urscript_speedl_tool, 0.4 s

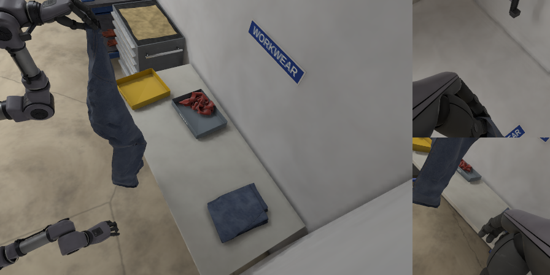R -283 1309 317, 4 100 3, 72 -5 69, 83, tips 15 -2 124, 25 96 126, 5 96 125, -15 95 122, -38 95 107. L -277 510 741, 79 58 20, -57 81 -14, 0, tips 12 -40 124, 21 -49 125, 5 -51 126, -11 -47 122, -28 -48 109. Base. Camera 2415, 13 81 57, 99 -16 0

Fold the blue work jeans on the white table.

speedl(in_tool([0.000, 0.000, 0.000, 0.00, 0.00, 0.00]), a=5) # right
rq_move(34) # right
set_thumb([0.000, 0.000, 0.000]) # right
set_index([0.000, 0.000, 0.000]) # right
set_middle([0.000, 0.000, 0.000]) # right
set_ring([0.000, 0.000, 0.000]) # right
set_little([0.000, 0.000, 0.000]) # right
speedl(in_tool([0.000, 0.000, 0.000, 0.00, 0.00, 0.00]), a=5) # left
rq_move(255) # left
set_thumb([0.000, 0.000, 0.000]) # left
set_index([0.000, 0.000, 0.000]) # left
set_middle([0.000, 0.000, 0.000]) # left
set_ring([0.000, 0.000, 0.000]) # left
set_little([0.000, 0.000, 0.000]) # left
set_base([0.125, -0.058, 0.000])
